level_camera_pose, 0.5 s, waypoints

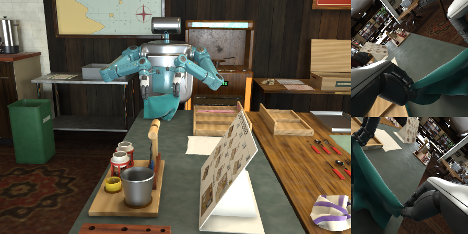R -180 464 1983, 0 100 0, -1 0 -100, 0, tips 15 37 125, 20 50 125, 3 48 126. L 7 444 1968, 0 100 0, 11 0 99, 0, tips 16 -41 123, 22 -55 125, 4 -55 125. Base. Camera 601, 0 28 96, 100 -1 0
R455616746500600500499500400000t500500500i500500500m500500500 L502611742500600500511500599000t500500500i500500500m500500500 B500500500

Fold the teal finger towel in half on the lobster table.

R455602742500600500499500400000t502521492i500487495m501495497 L502599739t501491497i499507497m500503499
